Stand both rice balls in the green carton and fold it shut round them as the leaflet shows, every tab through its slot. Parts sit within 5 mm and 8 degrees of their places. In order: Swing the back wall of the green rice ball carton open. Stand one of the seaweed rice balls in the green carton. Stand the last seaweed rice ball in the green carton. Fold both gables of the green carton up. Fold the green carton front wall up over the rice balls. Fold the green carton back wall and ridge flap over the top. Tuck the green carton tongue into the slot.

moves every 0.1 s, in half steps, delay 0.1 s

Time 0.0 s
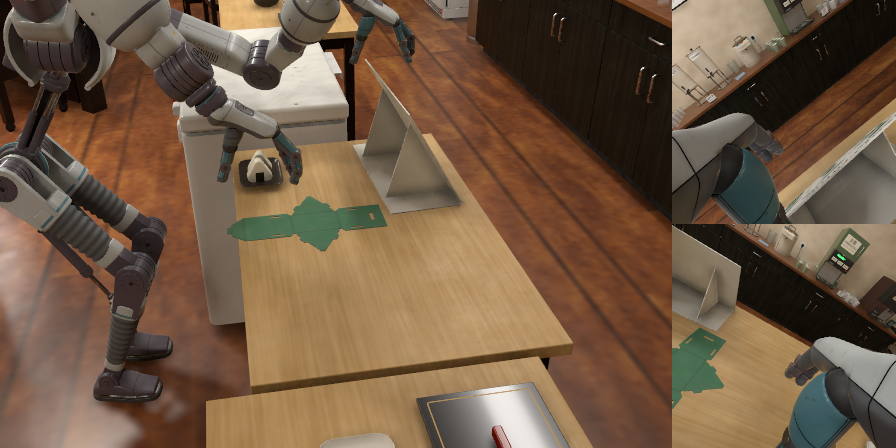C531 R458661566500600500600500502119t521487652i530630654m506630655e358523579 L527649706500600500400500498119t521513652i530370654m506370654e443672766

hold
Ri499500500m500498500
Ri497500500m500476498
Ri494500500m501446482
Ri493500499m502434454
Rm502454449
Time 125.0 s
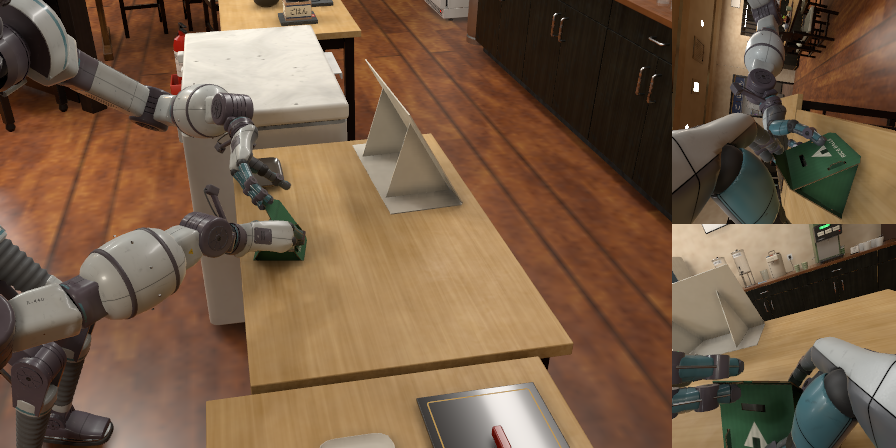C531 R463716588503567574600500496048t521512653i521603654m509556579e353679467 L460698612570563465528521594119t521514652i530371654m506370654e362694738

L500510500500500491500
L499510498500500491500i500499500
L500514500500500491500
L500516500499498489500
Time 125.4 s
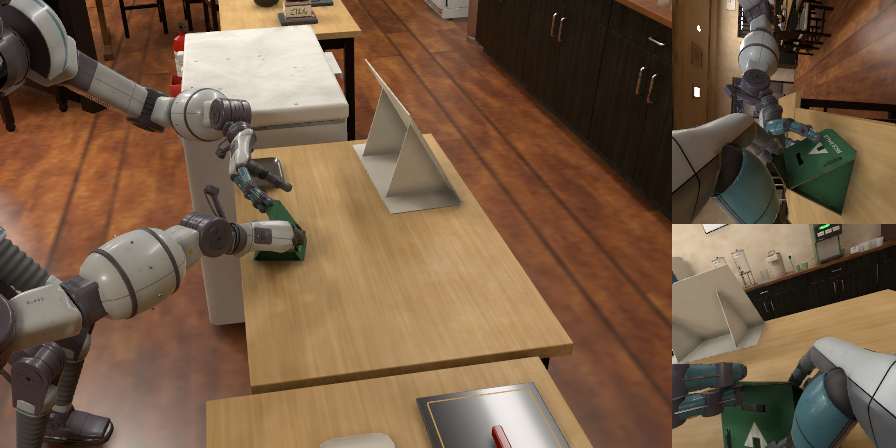C531 R463716588503567574600500496048t521512653i521603654m509556579e353679467 L460700612574558465530519594119t521514652i530371654m506370654e359695738

L504510503499498480500
L507506501498500470500
L507502501498500465500
L504502500499500462500e471512504
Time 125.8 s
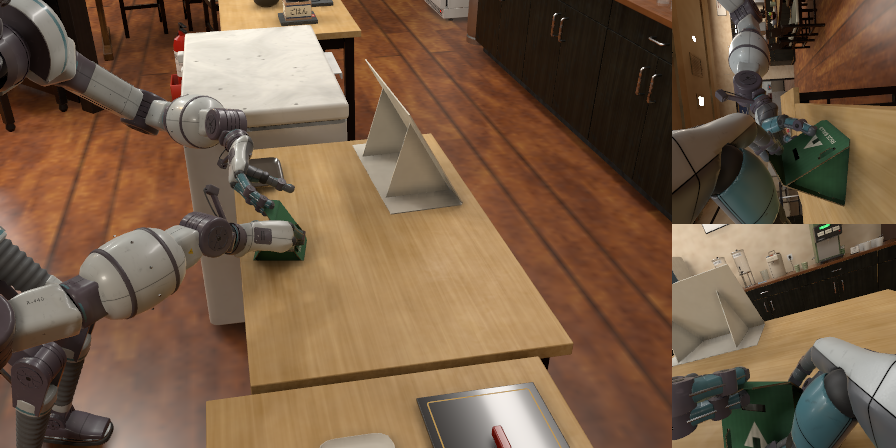C531 R463716588503567574600500496048t521512653i521603654m509556579e353679467 L462701613584542465532514594119t521514652i530372654m505370654e354697739

L500500500499500462500
L500502500498500465500
L501500502499500476500
L500500500499500489500
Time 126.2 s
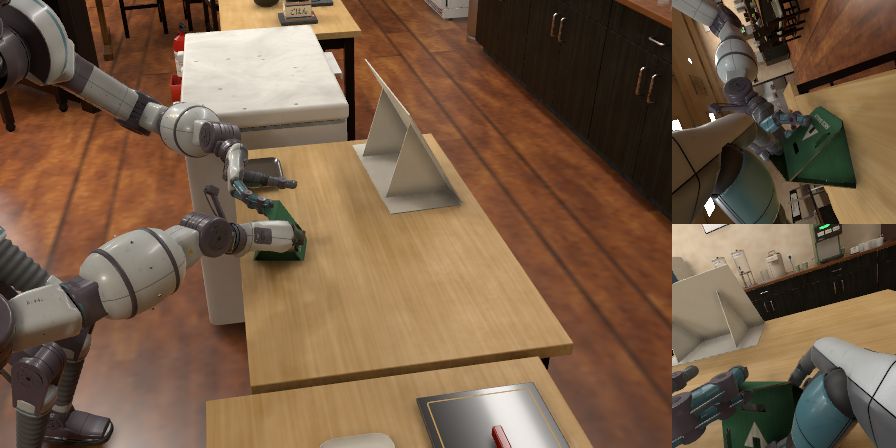C531 R462716588503567574600500496048t521512653i521603654m509556579e353679467 L462700613591521465535507594119t521514652i530372654m505370654e350697741

L500500500499500498500m501500500
L500500500500500504500
L493496499500500518500i499498499
L486492498502500530500
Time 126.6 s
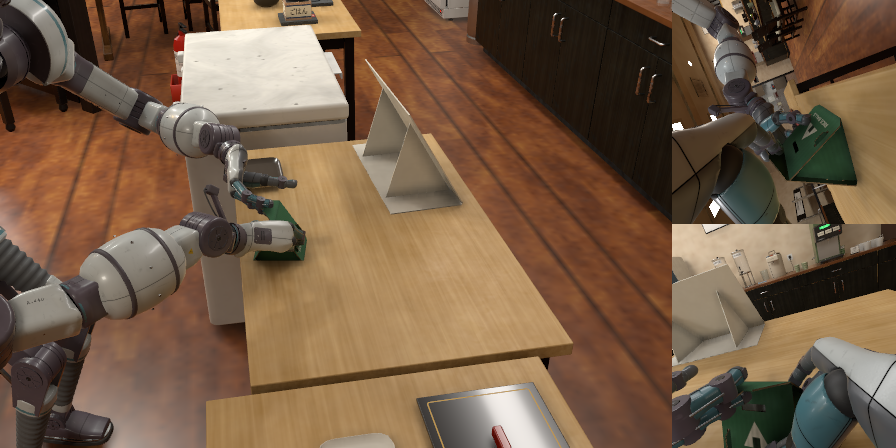C531 R463716588503567574600500496048t521512653i521603654m509556579e353679467 L461699613590525465535508593119t521514652i530372654m506370654e350698741

L479488502503500537500i499497499
L478482505504500538500i500497499e515498494
L481476503502500535500
L491470500502500530500
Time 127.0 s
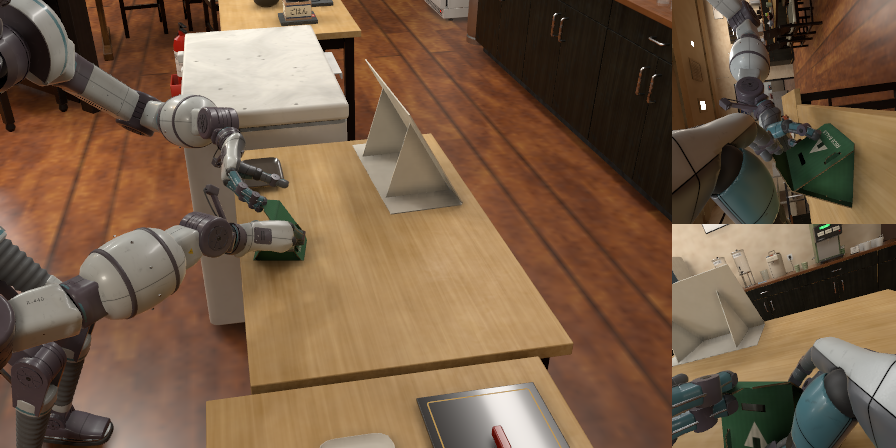C531 R462716588503567574600500496048t521512653i521603654m509556579e353679467 L457697613582546465532515594119t521514652i529370654m506370654e351698740

L504472498500500522500
L517476498500500513500
L527488500
L531496500
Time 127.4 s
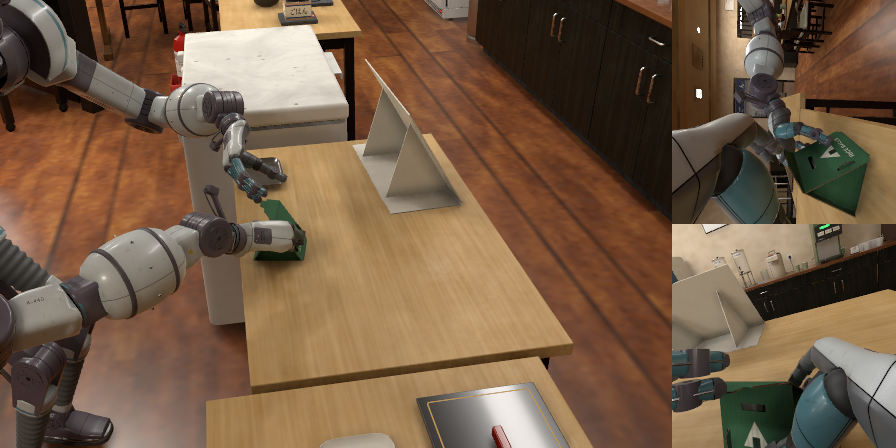C531 R462716588503567574600500496048t521512653i521603654m509556579e353679467 L459692613574557465529518594119t521514652i530370653m506370654e360696738

L521502498
hold
L500500500500500500500
hold
hold
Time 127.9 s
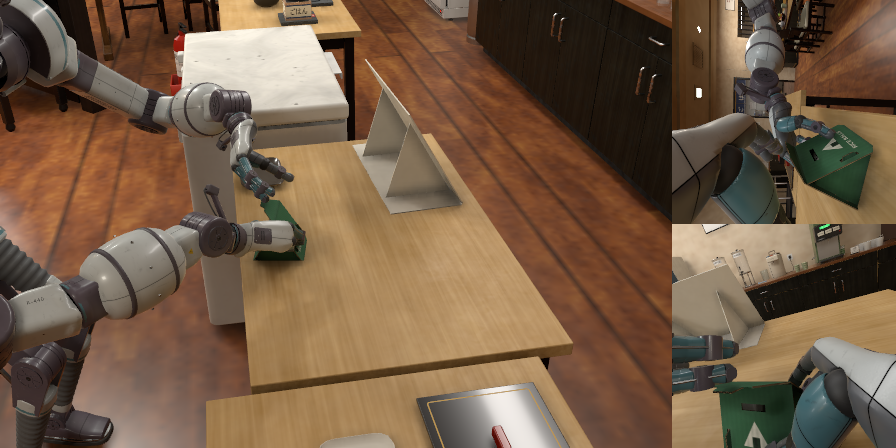C531 R462716588503567574600500496047t522512653i522603654m509556579e353679467 L461692613574557465529519594119t521514652i530370653m506370654e361696737

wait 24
Rt500511499
hold
hold
hold
hold
hold
hold
hold
hold
hold
hold
hold
hold
hold
hold
hold
hold
hold
hold
L492498502498502496500
L481496503497504490500
L477500503494506485500
L477510503493510481500
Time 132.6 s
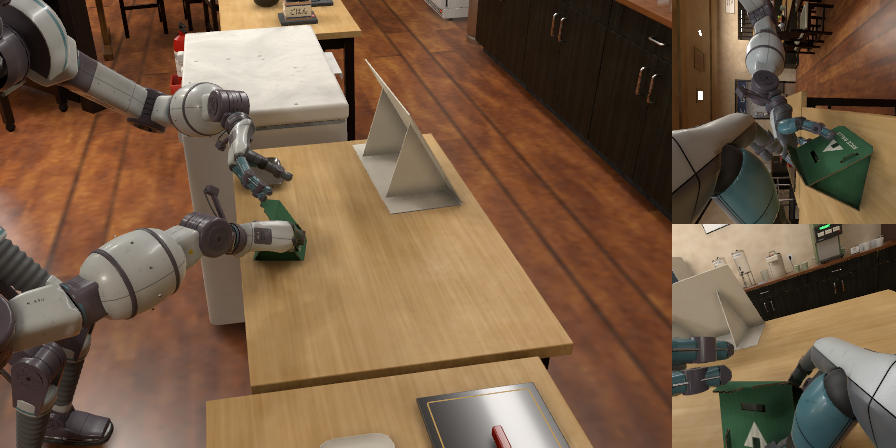C531 R462716588503567574600500496047t522512653i522603654m509556579e353679467 L459692613576553463532518593119t521514652i530370653m506370654e357695740

L480522501493514477500
L488526499491514473500
L500524500491512473500
L507518501494508476500
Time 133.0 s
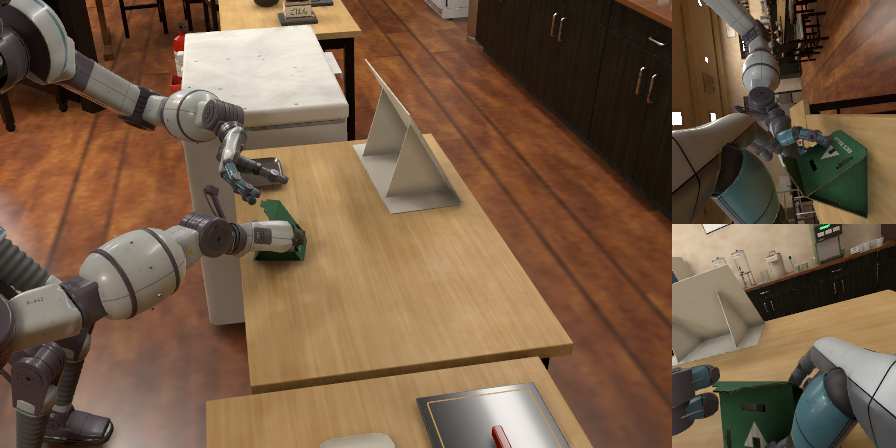C531 R462716588503567574600500496047t522512653i522603654m509556579e353679467 L456695613580539454542518589119t521514652i530370653m506370654e352695742

L509510500497506481500
L508506498498504488500
L511508499
L517510498
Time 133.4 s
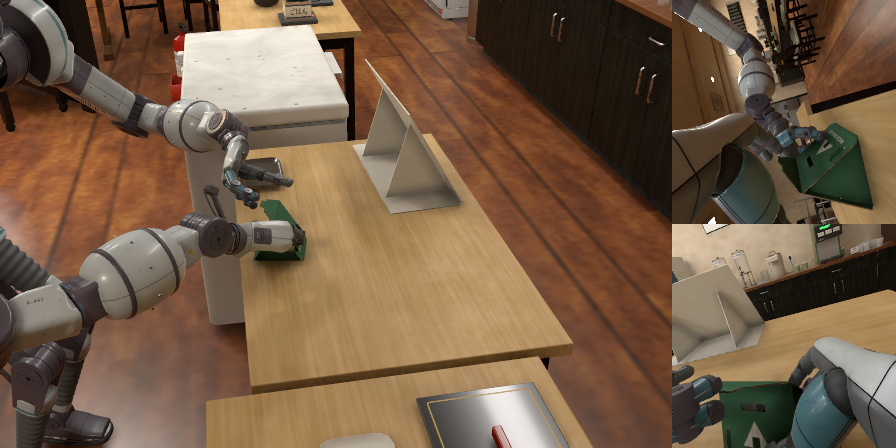C531 R462716588503567574600500496047t522512653i522603654m509556579e353679467 L457697612582526449549514586119t521514652i530370653m506370654e348701739

L520508499
L518510500499500498500
L513504500499500485500
L507498501499500471500
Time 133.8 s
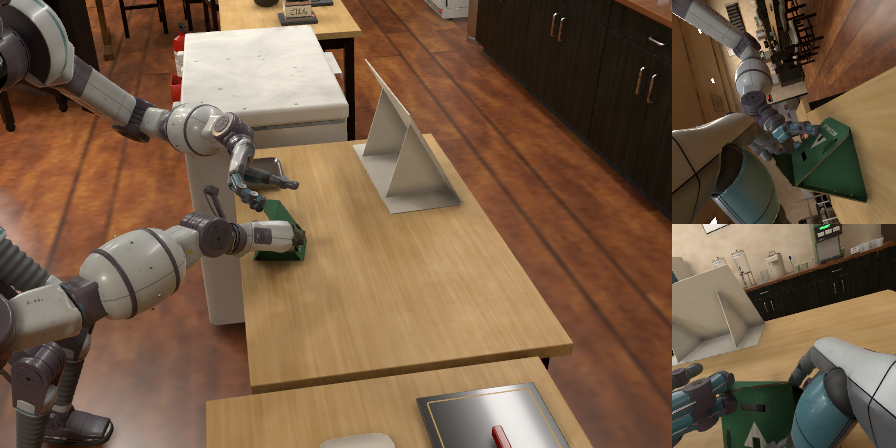C531 R462716588503567574600500496047t522512653i522603654m509556579e353679467 L461699612582524449550513586119t521514652i530370653m506370654e348704736

L505496502499500462500
L509494500499500462500
L511494499499498467500
L511494499497498472500
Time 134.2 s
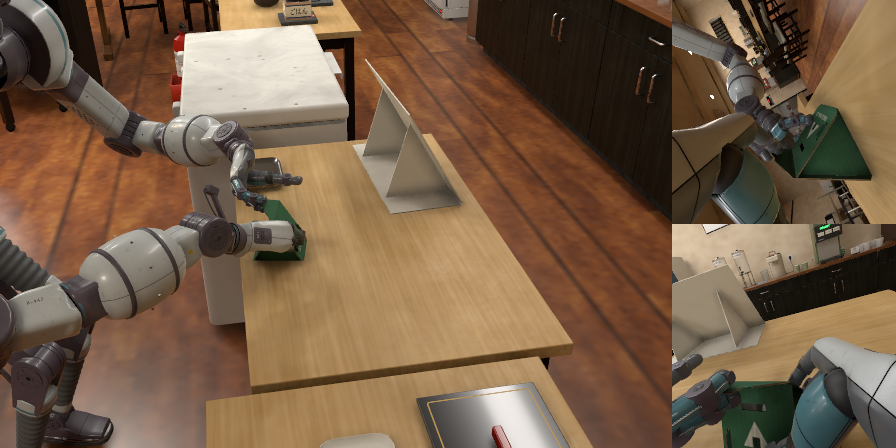C531 R462716588503567574600500496047t522512653i522603654m509556579e353679467 L463696612585502448552500585119t521514652i530370653m506370654e341713727

L511496499497498481500e489524470
L511496499499500489500
L511498499i500502501
L508498498501498497500
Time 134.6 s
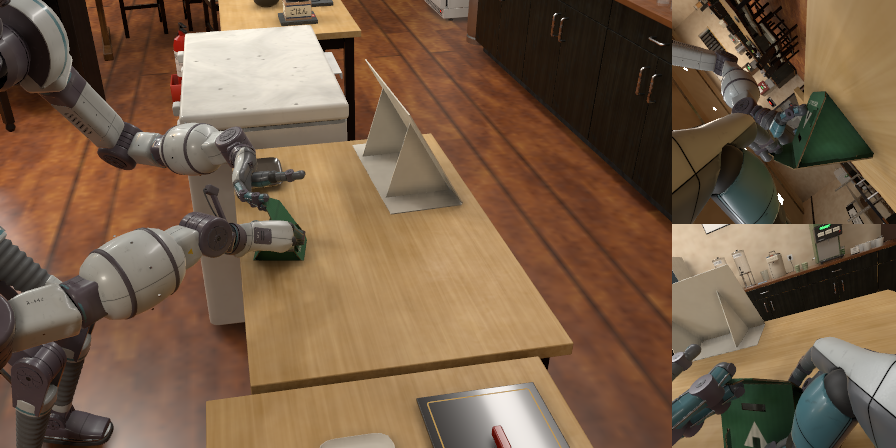C531 R462716588503567574600500496047t522512653i522603654m509556579e353679467 L465695612585491448552495585119t521514652i530369653m506370654e340716722

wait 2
Li500502501
L504502500
Li500503501
hold
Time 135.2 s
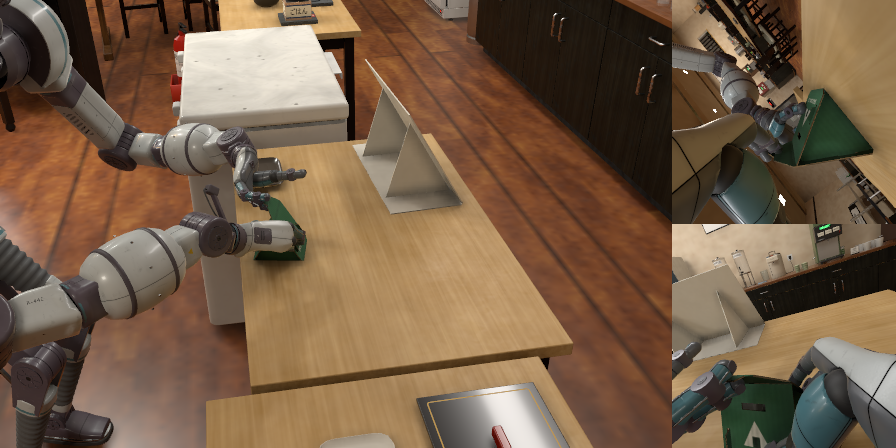C531 R463716588503567574600500496047t522512653i522603654m509556579e353679467 L465694612585490448552495585119t521514652i530369653m505370654e340717722

hold
hold
Rt498510500 Li500504501
hold
Li500505502
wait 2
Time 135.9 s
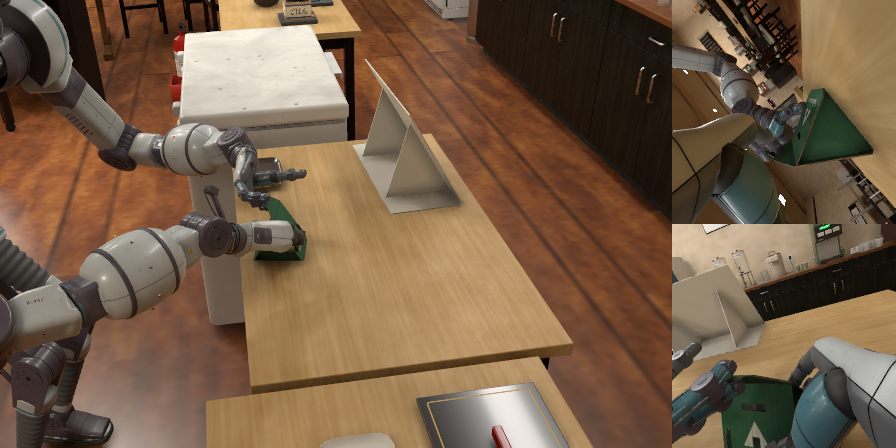C531 R463716588503567574600500496047t522512653i522603654m509556579e353679467 L465694612585490448552495585119t521514652i530369653m505370654e340717722

hold
L500498500502498499500
L498496501504498495500i500505502
L496494502506498495500m501499501
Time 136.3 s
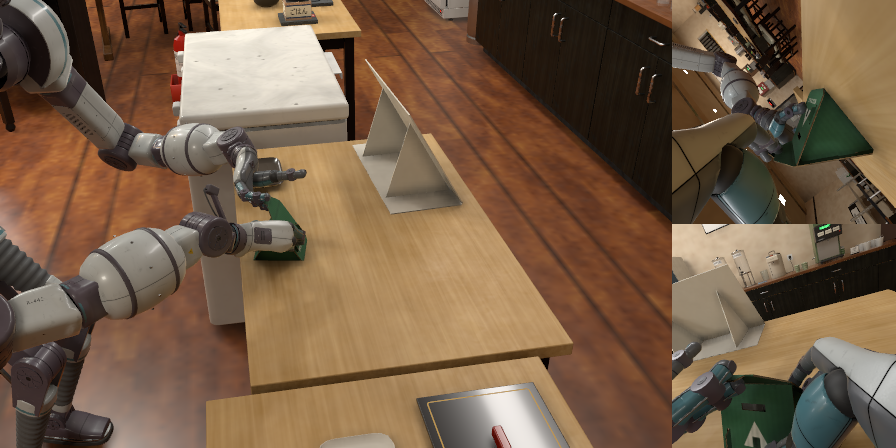C531 R463716588503567574600500496047t521512653i522603654m509556579e353679467 L465694612585490448552494585119t521514652i530370653m506370654e340716723

L495494503506500495500
L498492505509500491500m501499500
L501490506514498488500
L502488504517498485500i499501500
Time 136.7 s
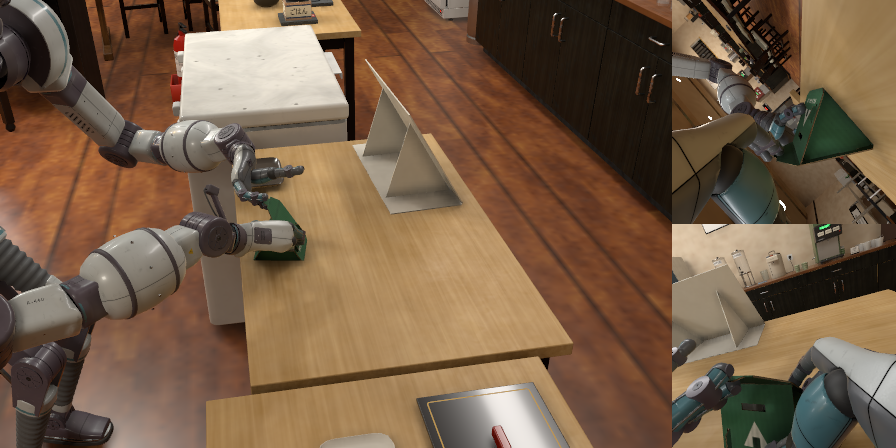C531 R463716588503567574600500496047t522512653i522603654m509556579e353679467 L464693613584488447551487585119t521514652i531373655m506369655e340715725

L500488504517498485500
L500490504517498485500i499500500
L500490504515498485500
L500492504515498485500i499499500e512478523
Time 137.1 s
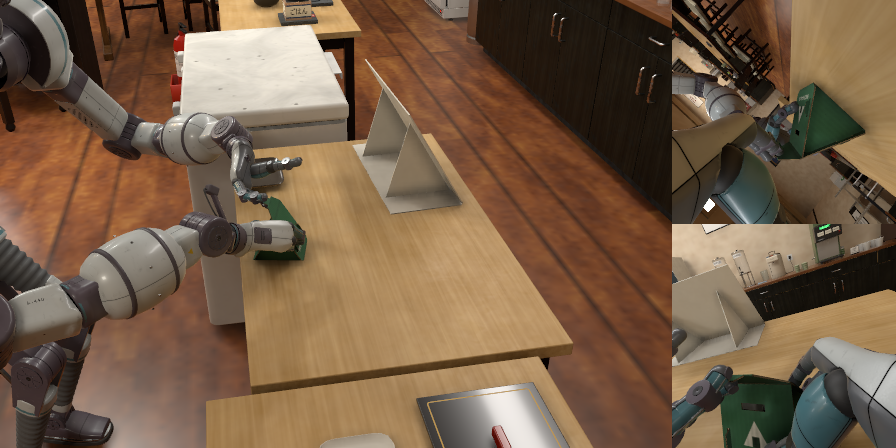C531 R463716588503567574600500496047t522512653i522603654m509556579e353679467 L463690613583485447548471583119t521514652i530373654m506369655e343711729

L501492502515498485500
L501492502513498486500i499501500m501501499
L500492500513496486500m502502500
L498492501513496486500m502502500
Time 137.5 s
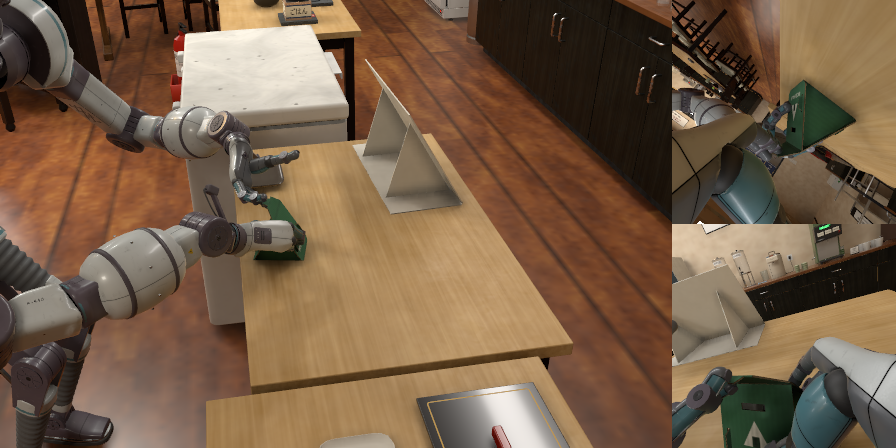C531 R463716588503567574600500496047t522512653i522603654m509556579e353679467 L463688614582482446544458580119t521514652i530369653m505368654e345707733

L499492503512496485500m502502500
L499494503511498486500i500504501m502502500
L498498501511498486500
L498500501509496486500
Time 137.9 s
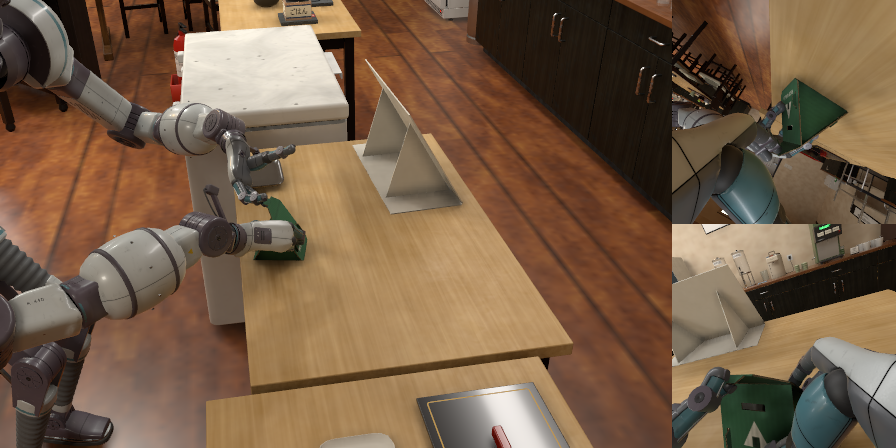C531 R463716588503567574600500496047t522512653i522603654m509556579e353679467 L462686614581478446537447576119t521514652i529368653m506370654e345705735

L498502501507494487500i500505502
L499502503504496491500
Li501506502m502500501
Li501507502
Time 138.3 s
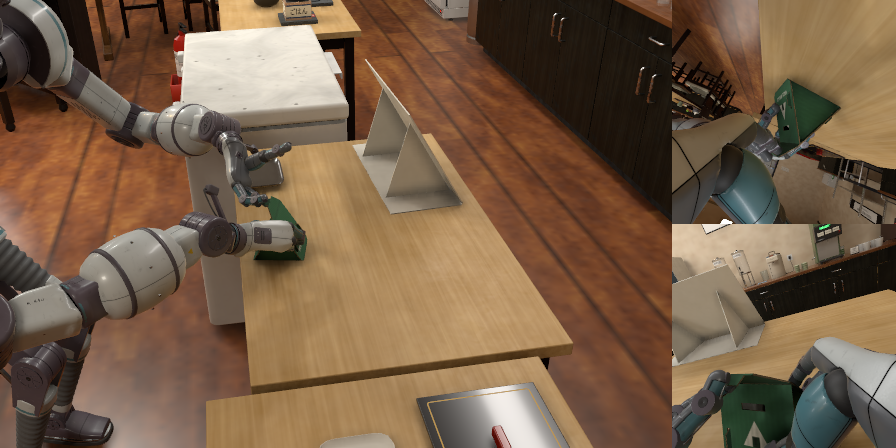C531 R462716588503567574600500496047t522512653i522603654m509556579e353679467 L461686614580474446531441575119t521514652i529370653m506371654e344705736

Lm501499501
Li501507502
L503500501i501508502m500498499
Li501508502
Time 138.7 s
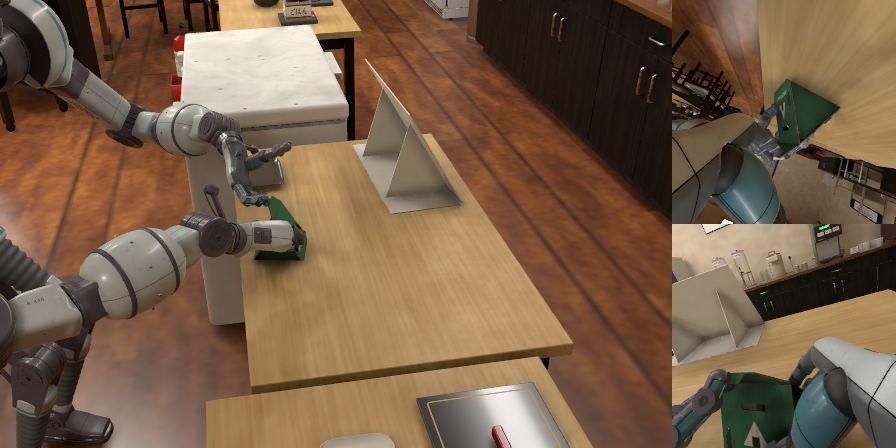C531 R463716588503567574600500496047t522512653i522603654m509556579e353679467 L461686614580474446531441574119t521514652i529372654m507371655e344705736

Li501509502m500497499
Li501508502
Li500509502
Li500509502
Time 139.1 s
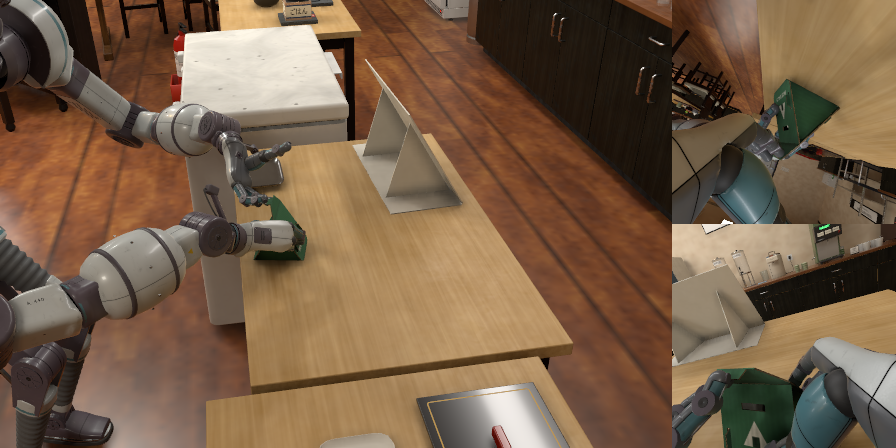C531 R463716588503567574600500496047t522512653i522603654m509556579e353679467 L461686614580474446531441574119t521514652i530377655m506370655e344705736

hold
Li500508502
hold
Li500504501
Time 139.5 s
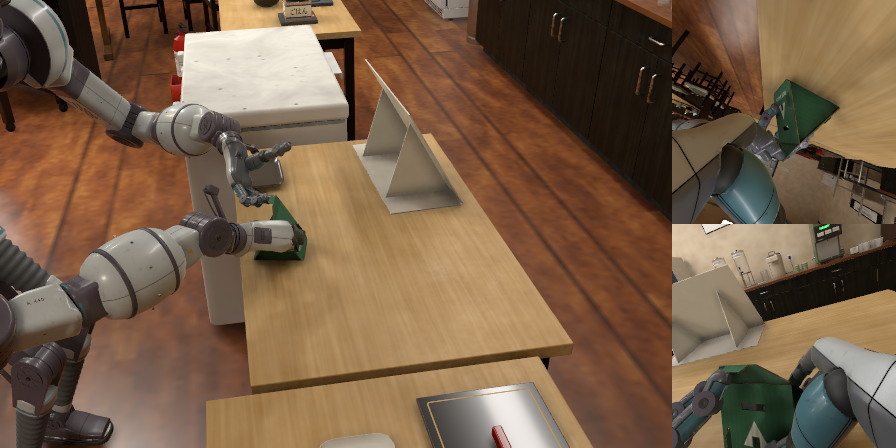C531 R463716588503567574600500496047t522512653i522603654m509556579e353679467 L461686614580474446531441574118t521514652i530382657m506369654e344705736

Li500502500m499501500
Li500501500
L502502499501498497500i500500499
L502504499502498495500i500501500
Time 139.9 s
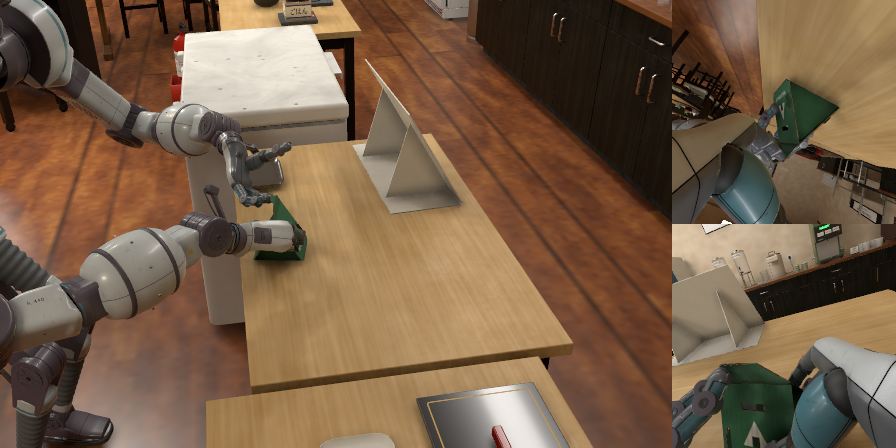C531 R463716588503567574600500496047t522512653i522603654m509556579e353679467 L461686614580474446530440574118t521514652i529382656m505369654e344705736

L501508497503498492500
L501508497504496491500i501503501
L502508499i501502501
L503508501
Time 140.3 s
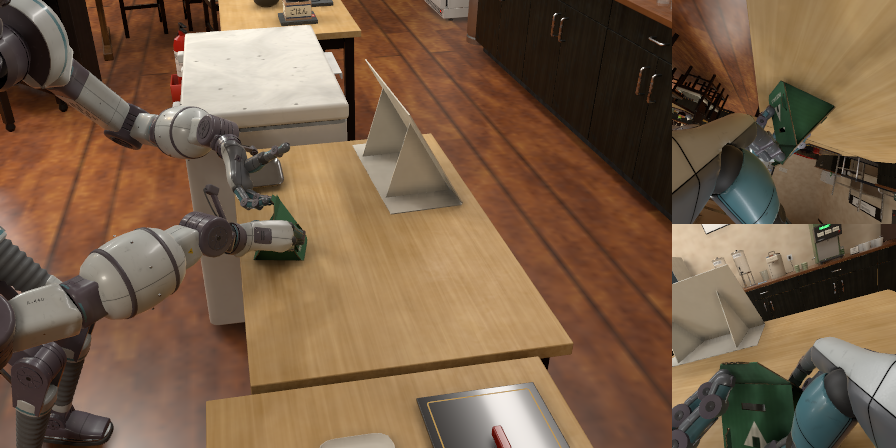C531 R463716588503567574600500496047t522512653i522603654m509556579e353679467 L461687613580471447526437573117t521514652i529383656m505369654e343706735

Li502499500
L504504500i502497499
L503502501500500500500i502496499
L499498503499500503500i502497499
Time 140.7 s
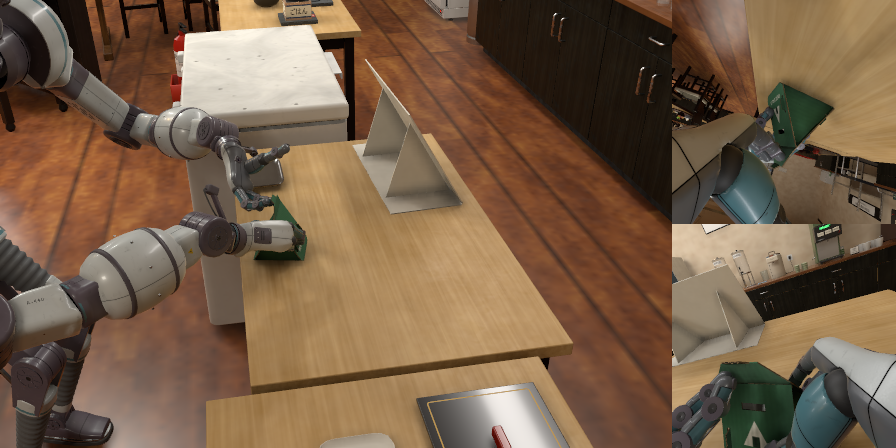C531 R463716588503567574600500496047t522512653i522603654m509556579e353679467 L461688614580471447526437573118t521514652i529381656m505369654e343706736

L499496507497500508500i502499500
L499496512495500512500
L500498518492502515500i501502501
L501500520491502522500
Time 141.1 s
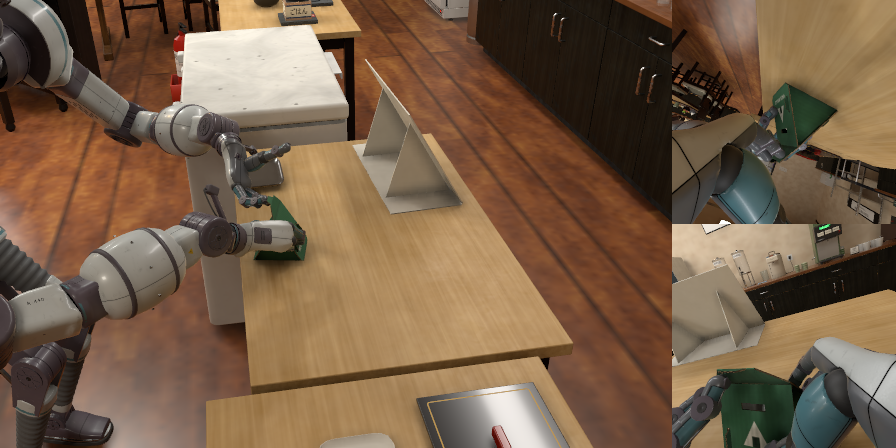C531 R463716588503567574600500496047t522512653i522603654m509556579e353679467 L461687616581476447532443575119t521514652i531379656m505369654e342704738

L503500519491500527500i500501500
L501498515488498529500i500499499
L498498510487498531500i499493498
L497498506487498531500i499491498
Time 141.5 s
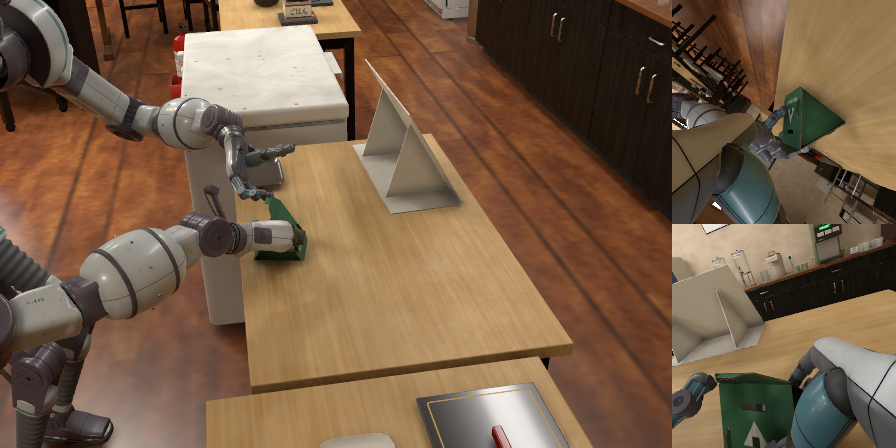C531 R463716588503567574600500496047t522512653i522603654m509556579e353679467 L461688619585490449542458580119t521514652i531378655m505369654e343701740

L499494503487496531500i499493498
L499494498488494533500
L501496493489494535500
L503498489488494533500i500499500
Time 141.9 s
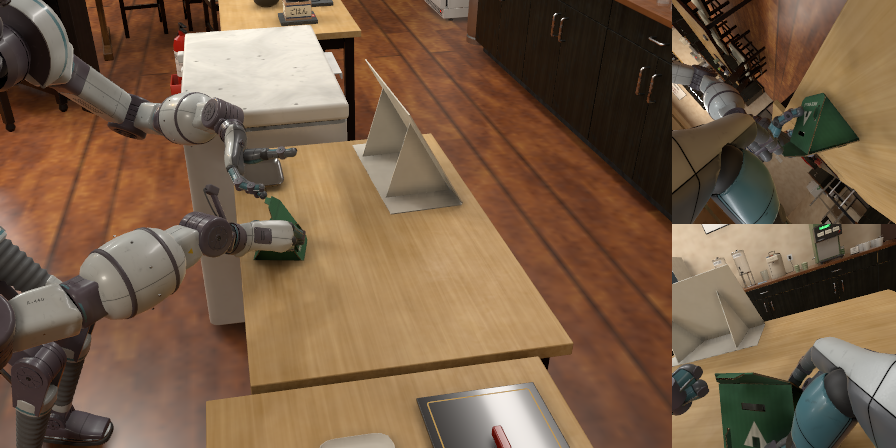C531 R463716588503567574600500496047t522512653i522603654m509556579e353679467 L461687619588506453547477585119t521514652i530371653m505369654e346700740

L504502487488492533500
L503506485489490535500
L503504485491490534500
L503506485491490534500
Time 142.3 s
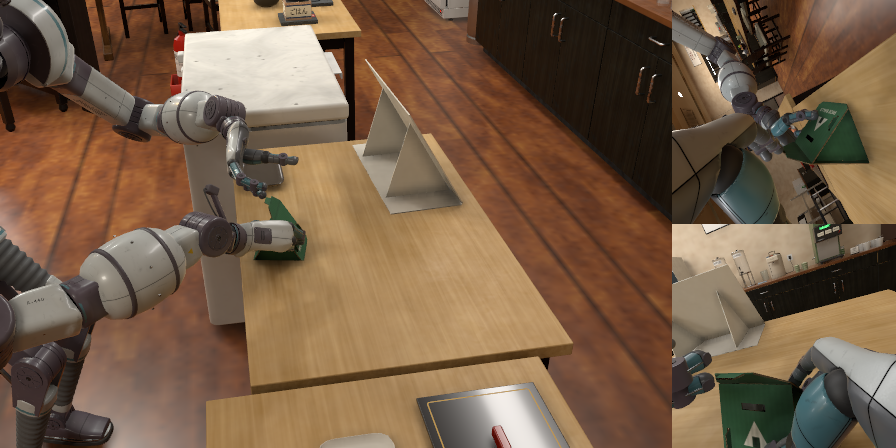C531 R463716588503567574600500496047t522512653i522603654m509556579e353679467 L461689617587525457545496589119t521514652i530370653m505369654e349702737

L503506485493490535500
L503508485493490535500e521514471
L503508487495490534500e519514472
L503508487496490531500
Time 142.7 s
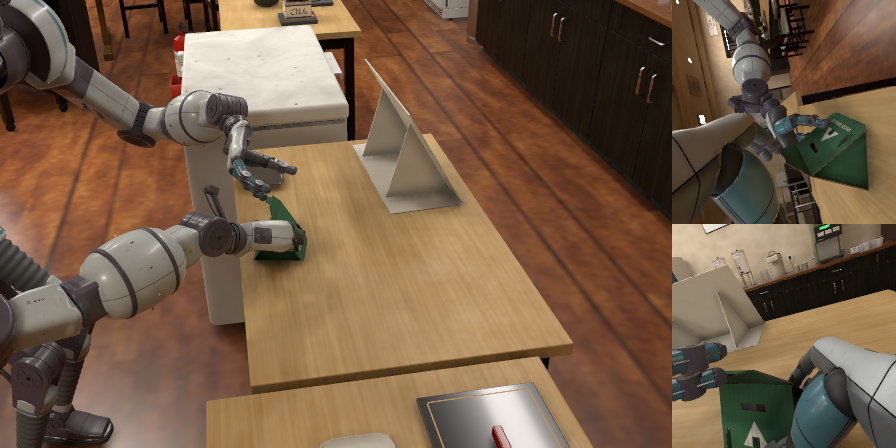C531 R463716588503567574600500496047t522512653i522603654m509556579e353679467 L461691614582542461538510592119t521514652i530370653m505369654e353704733

L502506490499490528500
L503504492499492523500
L503500496501496515500
L501500497501498506500
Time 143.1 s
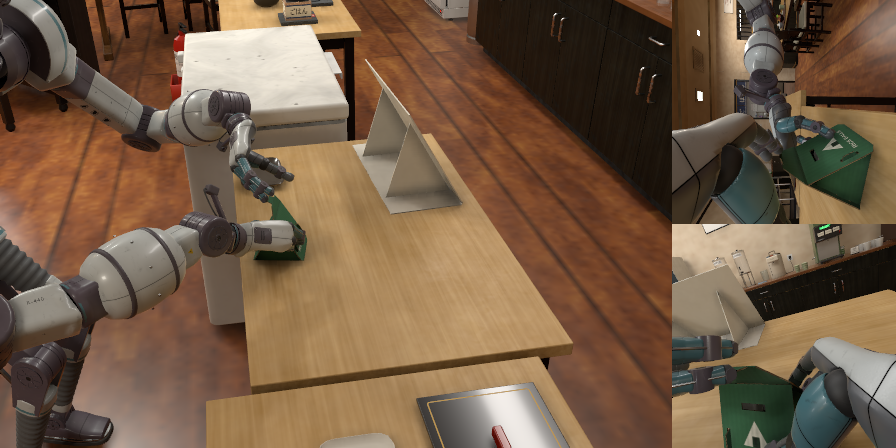C531 R463716588503567574600500496047t522512653i522603654m509556579e353679467 L461692612574557465530518594119t521514652i530370653m505369654e358705728

hold
hold
hold
L500500500500500504500
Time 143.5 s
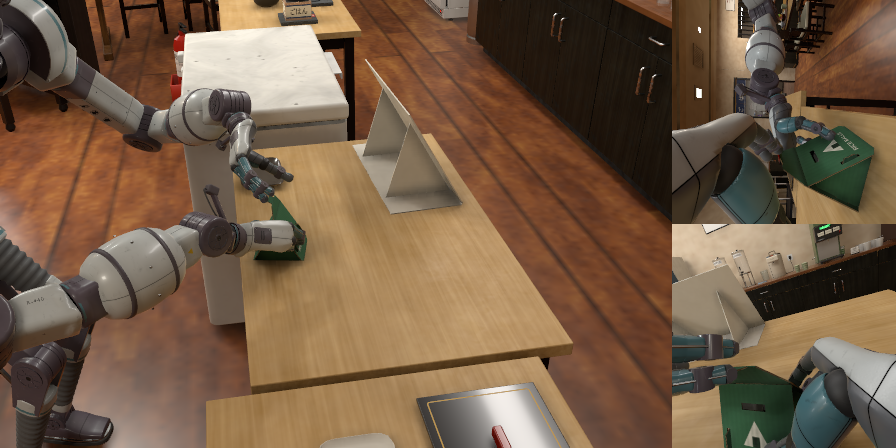C531 R463716588503567574600500496047t522512653i522603654m509556579e353679467 L461692612574557465530519594119t521514652i530370653m505369654e358705728

L497498504500500509500i501501500
L499494503501500515500
L503492501502500521500i500502500
L506492499502498526500
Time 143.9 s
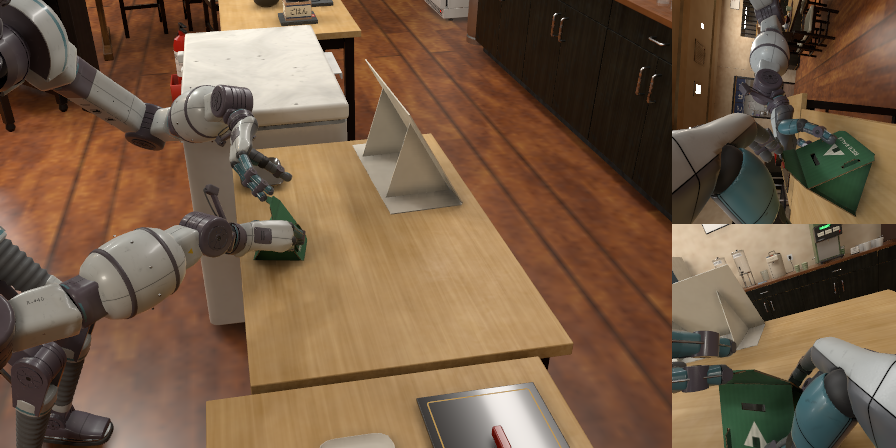C531 R463716588503567574600500496047t522512653i522603654m509556579e353679467 L460692613569563465528521594119t521514652i531371653m505369654e360704729

L507494501502500526500i499499500
L504496500502500517500
hold
hold
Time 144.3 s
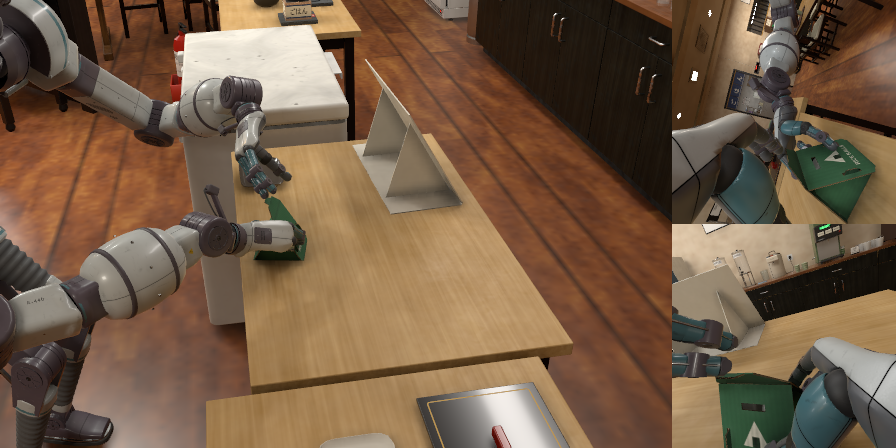C531 R463716588503567574600500496047t522512653i522603654m509556579e353679467 L461691613559573466524524594119t521514652i530370653m505369654e367701727

hold
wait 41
L511504499501500502500
L520508499500500504500
L525514501500500504500
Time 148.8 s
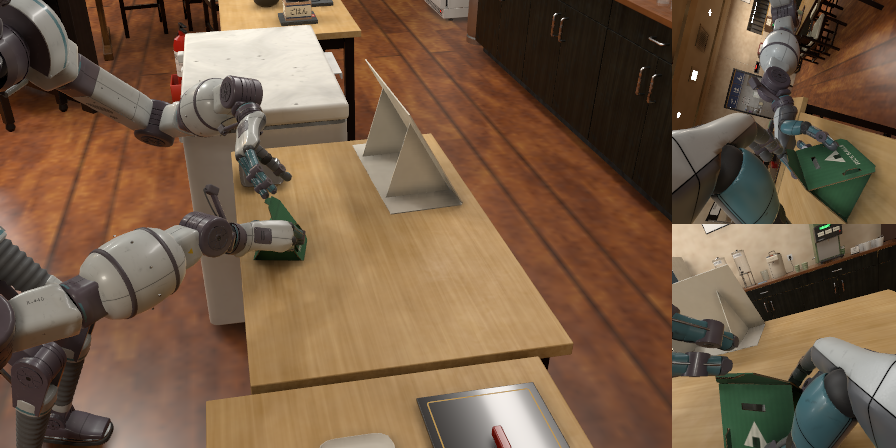C531 R462716588503567574600500496047t522512653i522603654m509556579e353679467 L462691613559573466524523594119t521514652i530370653m505369654e367701727

L523520501500500504500
L509520500500500504500
L496518500500500504500
L485516501500500500500
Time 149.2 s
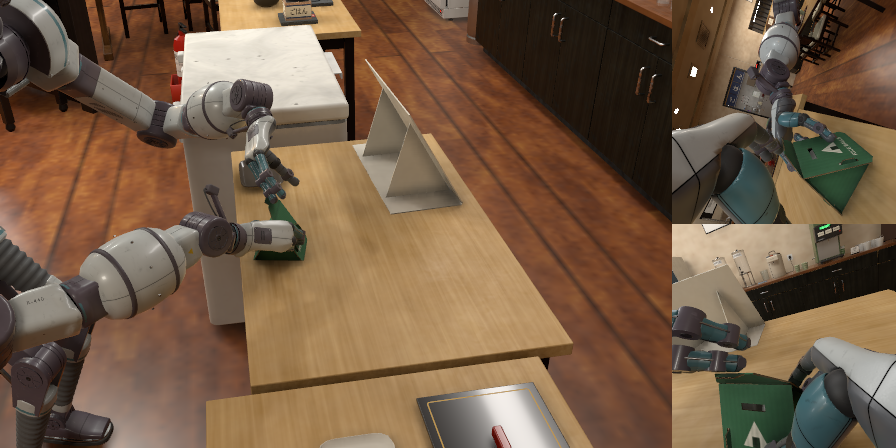C531 R463716588503567574600500496047t522512653i522603654m509556579e353679467 L466695613556576466523525594119t521514652i530370653m505369654e368701725

L482514500
L482514500500500496500i501500500
L483516502500500496500
L483518502501502493500e473514505
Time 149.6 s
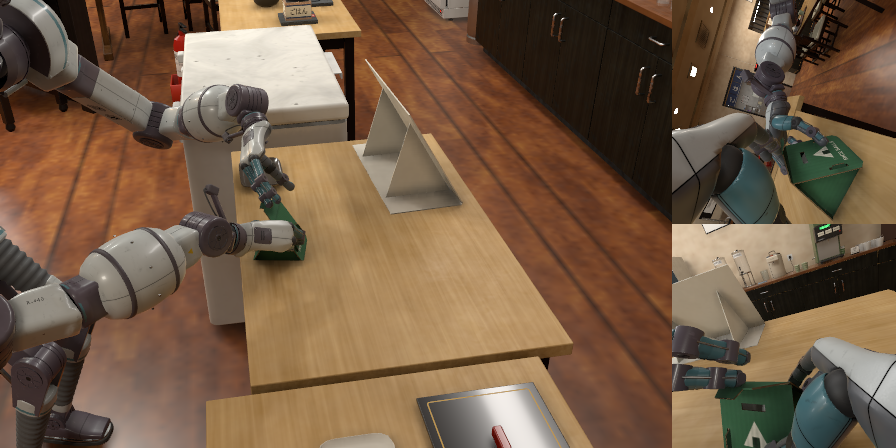C531 R462716588503567574600500496047t522512653i522603654m509556579e353679467 L462698613558574466523525594119t521514652i529371653m505369654e364703727

L483518502500502491500i502500500
L484520499501500493500i503500500
L486522498501502493500
L488522499503504487500
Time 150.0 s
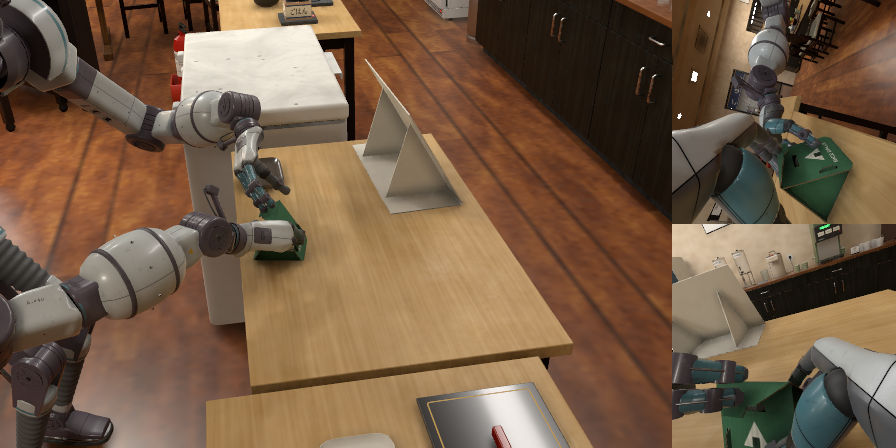C531 R462716588503567574600500496047t522512653i522603654m509556579e353679467 L459701613561572466525524594119t521514652i529370653m505369654e359705727

L496522502502504481500i502501500
L501518502502504478500i501503501
L503514501502504478500i500505502
L504512500502504478500i499508502m501501500
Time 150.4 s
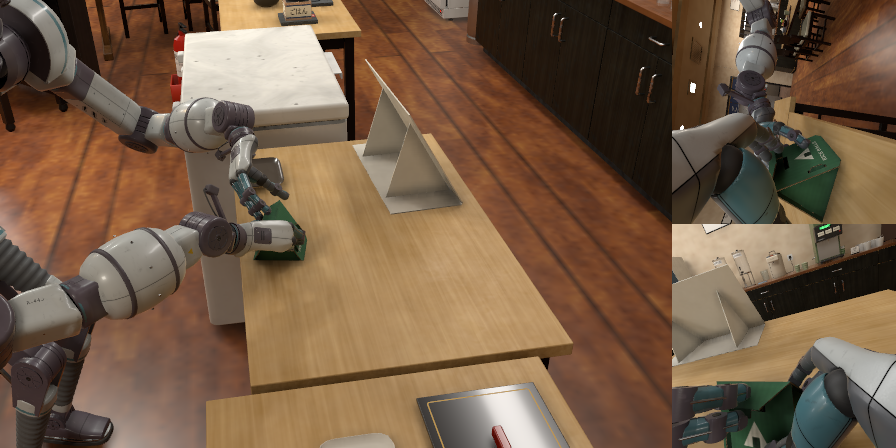C531 R462716588503567574600500496047t522512653i522603654m509556579e353679467 L458705613568564465530520593119t521514652i532370653m505369654e354707729

L505512502502504478500
L505508502504504473500i498506501m502501500
L507506501506504468500i498504501
L507504501506504468500i498505502m502501501
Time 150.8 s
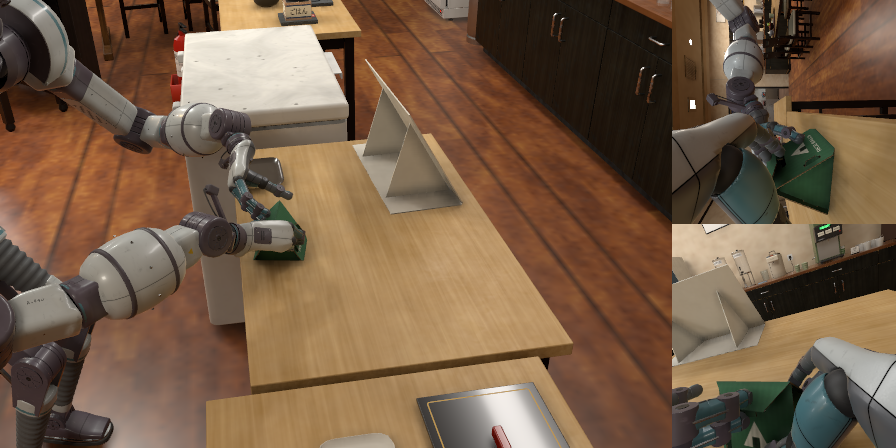C531 R462716588503567574600500496047t522512653i522603654m509556579e353679467 L459706613578550463537511592119t521514652i531377655m505369654e349707731

L509502500504504469500i499505502
L507500501505504470500i499507502
L506500499504502473500i499505500m501501500e485504501
L504500500502500483500i499503500
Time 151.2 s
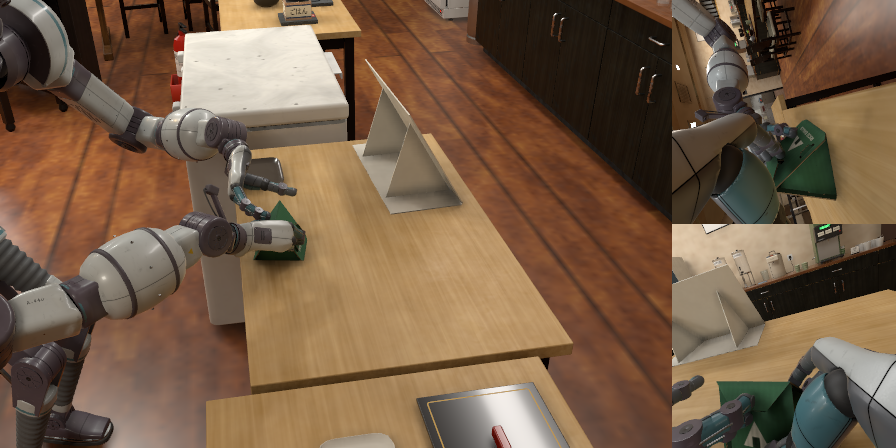C531 R462716588503567574600500496047t522512653i522603654m509556579e353679467 L461705613586533462541499591119t521514652i530379656m506369655e346707732

L504500500501500493500i498502500m500501500
L503500501i498504501
hold
Li498504501
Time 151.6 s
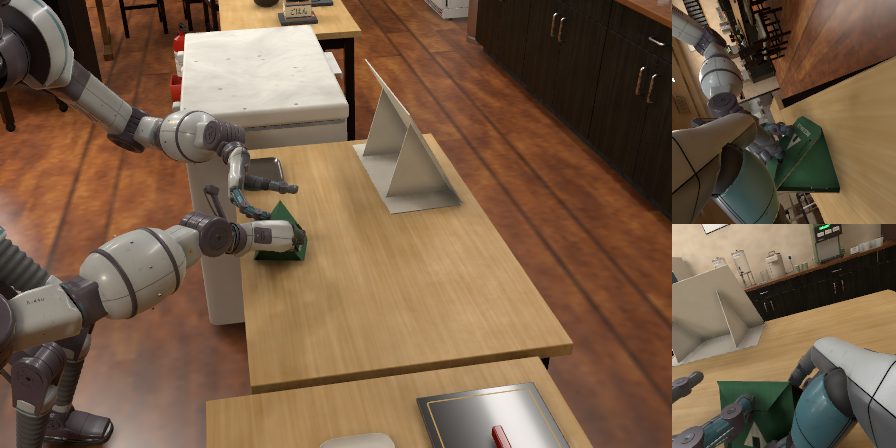C531 R463716588503567574600500496047t522512653i522603654m509556579e353679467 L461705613588528461542495591119t521514652i530379656m506370654e346707732

Li499503500
hold
L500504500499502489500
L496506502500504478500i499505502
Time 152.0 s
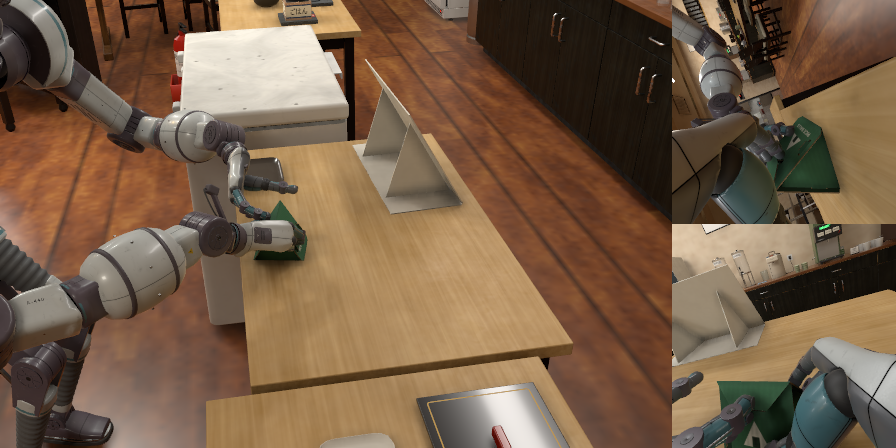C531 R463716588503567574600500496047t522512653i522603654m509556579e353679467 L461705613588527461542495591119t521514652i530380655m506370655e345707733

L498500501500502470500i499506502m500501500
L503492501500500470500i499503500
L503490501499500476500i500501500m500499500e483508498
L503488501497500481500i500499499e485508497
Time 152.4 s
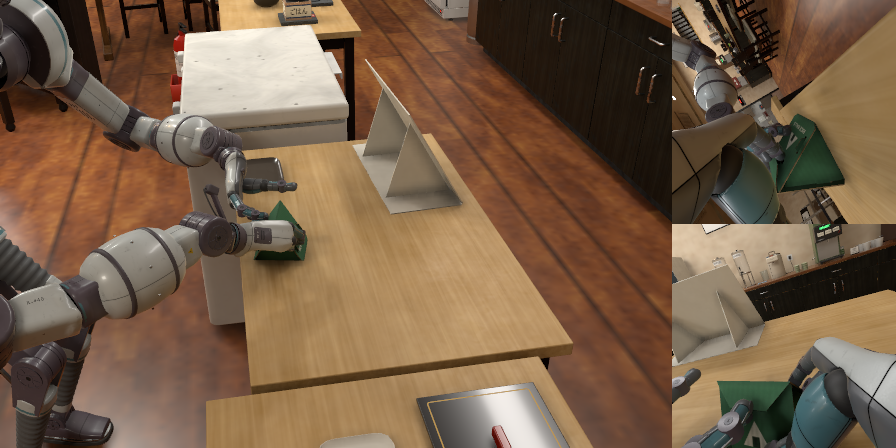C531 R463716588503567574600500496047t522513653i522603654m509556579e353679467 L461704613591509459542486590118t521514652i529381656m506371655e341707734

L500486500496498484500i500501500e490506498
L500484500499498485500i499501500e491504500
L500486500498498488500i499504501
L502486499498500492500
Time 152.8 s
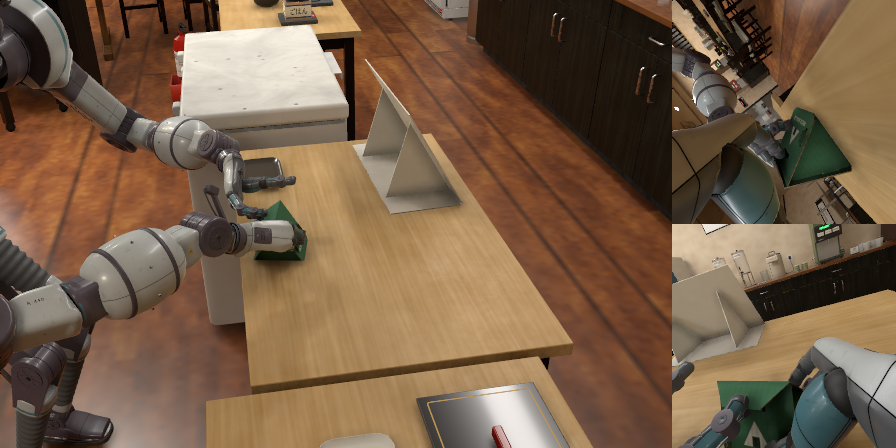C531 R463716588503567574600500496047t522513653i522603654m509556579e353679467 L460701613591498459540482590119t521514652i529379655m506370655e339708734

L504488498500500496500
L506488499
L506490499500498504500
L507490501500498509500m500501500
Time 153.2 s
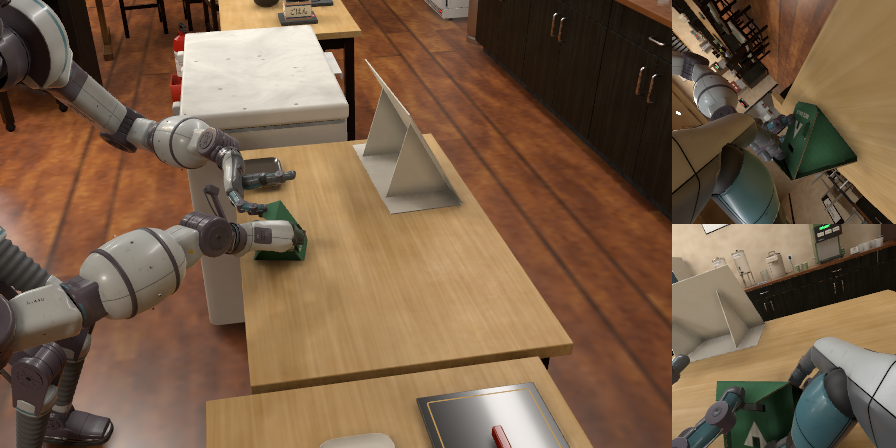C531 R463716588503567574600500496047t522513653i522603654m509556579e353679467 L461698613591496459540481590118t521514652i529381656m506370655e340707734

L509490500500498509500i500501500
L509490500501498511500
L509490500499500512500m501500500
L509492500500500509500i499501500
